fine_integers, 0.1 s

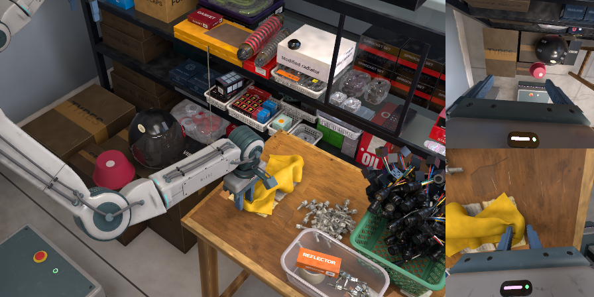R 537 -594 18, 1 -1 -100, -100 7 -1, 30. L 724 240 207, 0 0 -100, 0 -100 0, 110. Camera -96 -1052 977, 55 46 -70, 64 -77 -1
53675,-59382,1817,-21455,22933,-130,2974,72425,24012,20680,-31403,8,-17,11000

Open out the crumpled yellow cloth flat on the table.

53652,-59391,1441,-21469,22950,-62,456,72517,23940,20622,-31403,7,-14,11000
